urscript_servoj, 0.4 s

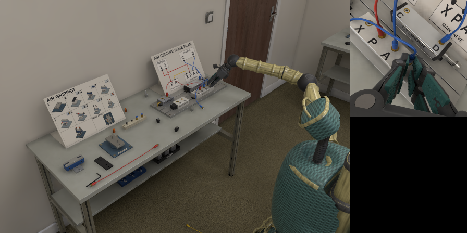R joints 118 44 67 72 -65 -58 -9, 990 -321 899, 51 32 -80, 53 -85 0, 11. Torso joints 316. Base. Camera -335 1255 2029, 60 -56 -57, -68 -73 0
servoj([2.0651, 0.7740, 1.1694, 1.2602, -1.1330, -1.0040, -0.1545])
rq_move(230)
set_torso([0.316])
set_base([0.000, 0.000, 0.0000])

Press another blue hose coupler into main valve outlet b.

servoj([2.0701, 0.7619, 1.1633, 1.2443, -1.1227, -1.0288, -0.1606])
rq_move(241)
set_base([0.000, 0.000, 0.0002])
